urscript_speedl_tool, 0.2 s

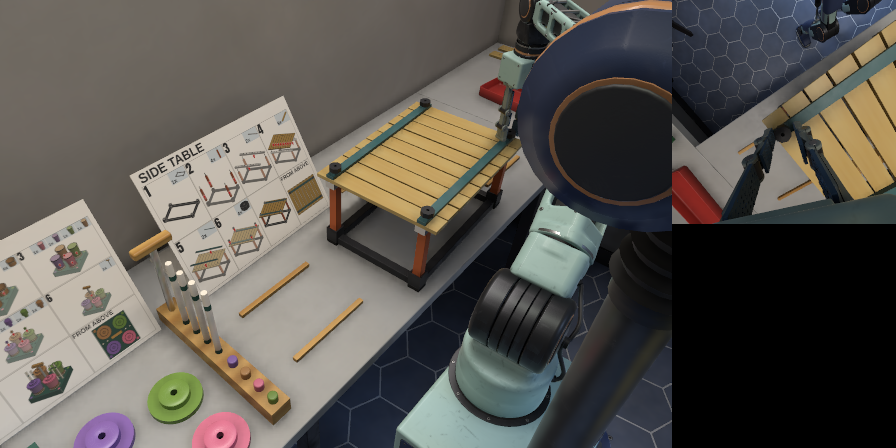R 401 652 1050, 0 100 0, -87 0 -49, 34. Base. Camera 880, 0 67 74, 100 0 0

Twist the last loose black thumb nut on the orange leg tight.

speedl(in_tool([0.002, -0.003, 0.000, 0.00, 0.00, -1.22]), a=5)
rq_move(192)
set_base([0.000, 0.000, 0.00])
